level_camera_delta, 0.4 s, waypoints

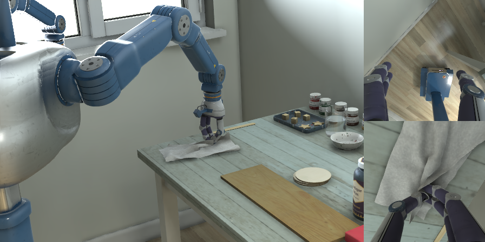R 50 736 1826, -4 100 4, -72 -6 69, 0, tips 0 -3 146, 12 6 147, -12 5 147. L -484 572 2032, 0 100 0, 95 0 -31, 126, tips 0 75 145, 12 -74 147, -12 -74 147. Camera 759, -3 34 94, 100 8 0

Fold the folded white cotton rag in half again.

R499501500500482500500t500513494i500490496m500490496 L500500500500500500500
